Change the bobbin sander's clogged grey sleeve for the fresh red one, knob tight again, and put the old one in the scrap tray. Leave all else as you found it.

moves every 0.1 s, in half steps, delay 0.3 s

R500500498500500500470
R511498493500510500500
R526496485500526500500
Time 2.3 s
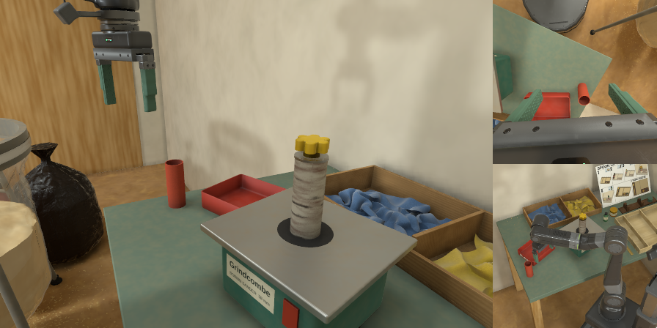C520 R445529401500600500418500557110e416462313

R534496479500534500500
R534498477500536500500
R534498477500536500500
R532498479500538500500
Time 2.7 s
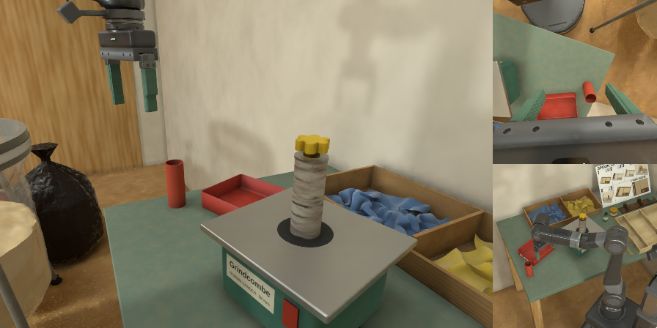C520 R449529398500600500426500567089e416462313

R530496477500538500500
R533496475500536498500
R526496483500526498500
R511498493
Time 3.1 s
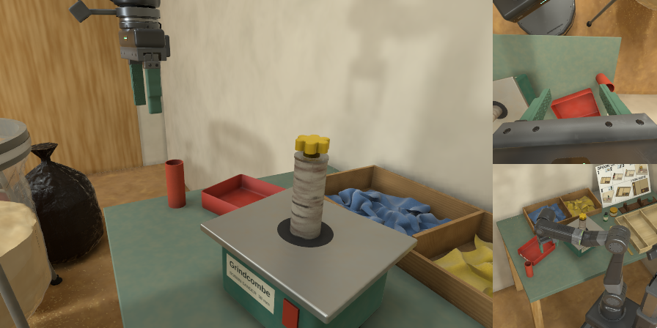C520 R456528394499600500449499586080e416462311

R502500498500502500500
hold
hold
R504498496500504500500
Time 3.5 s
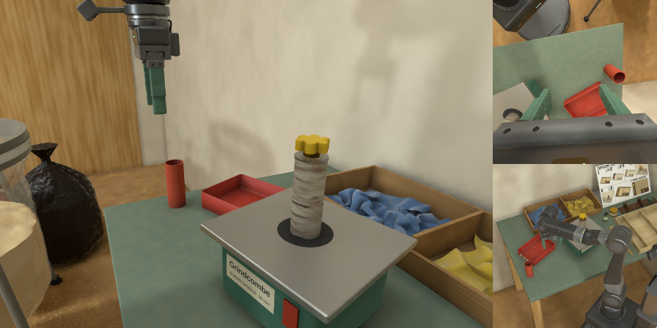C520 R461528391500600501462500593080e416462310

R513498489500512500500
R522498482500522500500
R528498479500532500500
R534496477500536500500
R536498478500536500500
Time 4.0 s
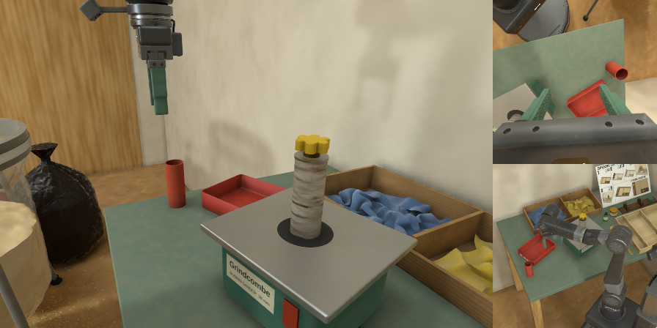C520 R463528389500600501469499595080e416462310

R536498478500536500500
R534496477498536500500
R532496477498538500500
R532498479500538498500
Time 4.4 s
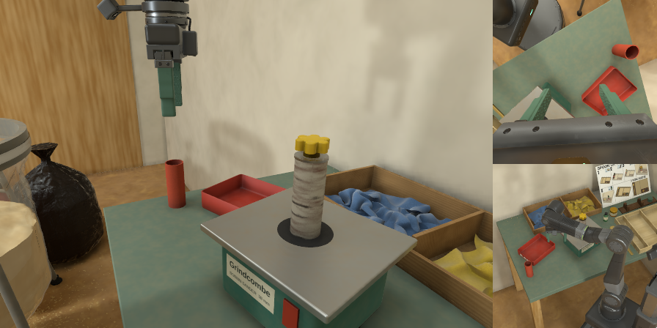C520 R470527385500600501495499600080e417462309

R532498477500536498500
R533498475500536500500
R535498475500536500500
R534498477500536500500
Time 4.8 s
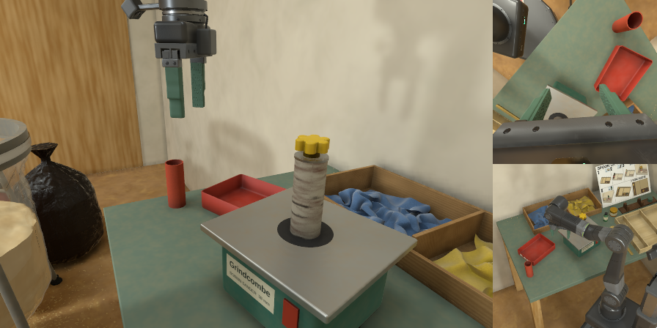C520 R478527380500600500524500597080e418462310

R534496479500536500500
R536496480500536500500
R536496480500536498500
R534496479498538498500
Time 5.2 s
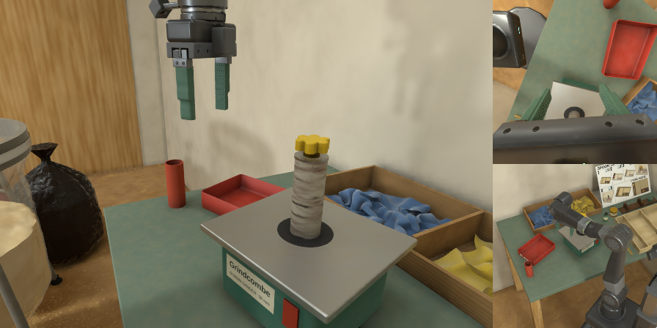C520 R485526375500600500550500586080e419462310

R534496477498536500500
R534498477500536500500
R536498478500536500500
R536498478500536500500
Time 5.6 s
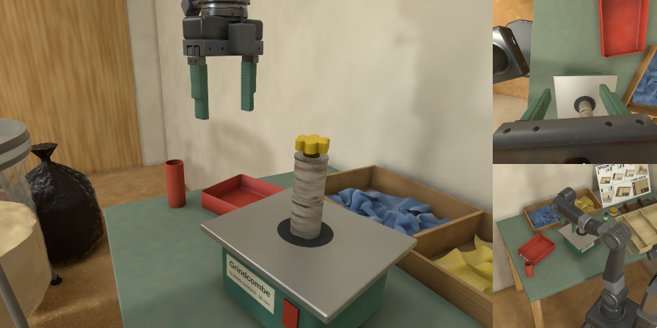C520 R493525370500600500573500568080e421462312

R534498477500538498500
R530496477500536498500
R528496479500536500500
R532496481500536500500
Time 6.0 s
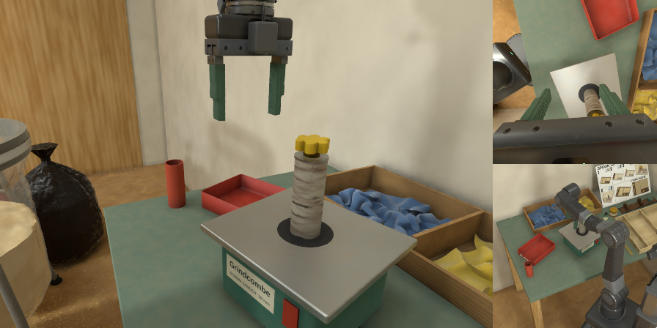C520 R502525365500600500589500545080e425463314

R534498479500536500500
R535500475500536500500
R533500475498536500500
R530496477498538498500
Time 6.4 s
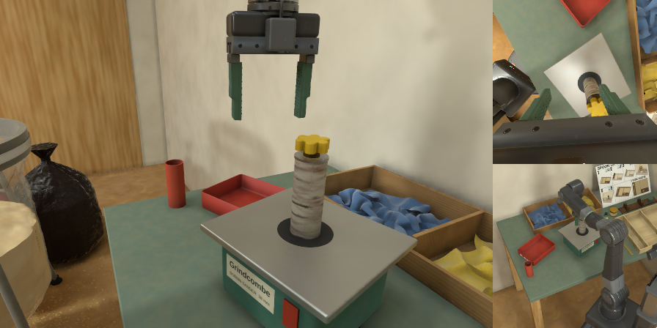C520 R509524361500600500598500518080e428463315

R528496479500538498500
R528496477500536500500
R526496481500530500500
R520498486500524500500
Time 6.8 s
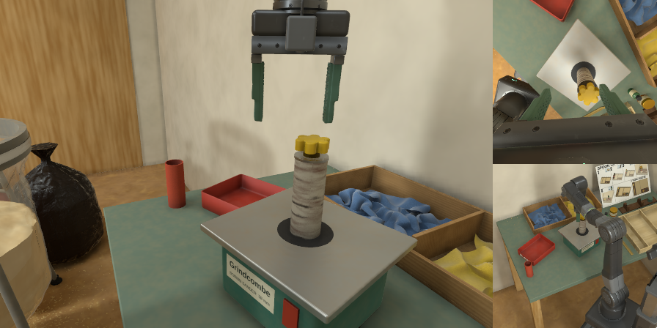C520 R517524355500600500599500489080e432464316

R511498491500514498500
R504498496
hold
R498498500500500500500
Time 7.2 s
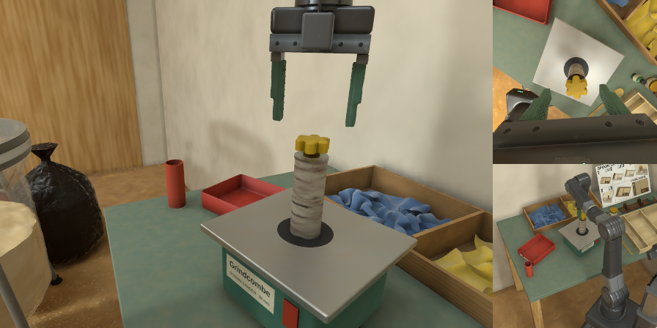C520 R522524352500600500595500468080e436465317

R498500500500500500478
R498504500
R496510500
R496518500
R498526498
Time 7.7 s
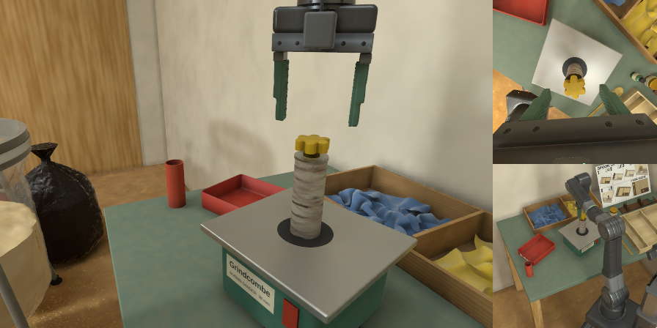C520 R522524351500600500595500467080e436465317

R498528496
R496526496
R496522498
R496518500
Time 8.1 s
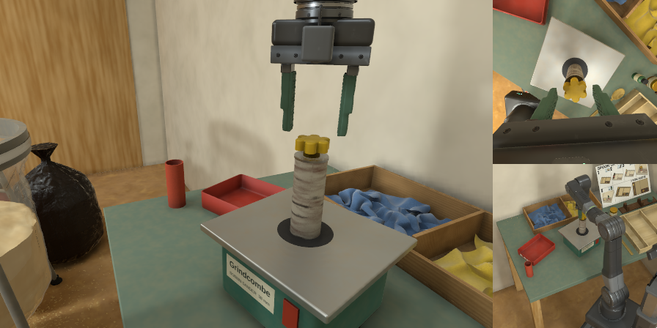C520 R522528351500600500595500468058e436465317

R498512500
hold
hold
hold
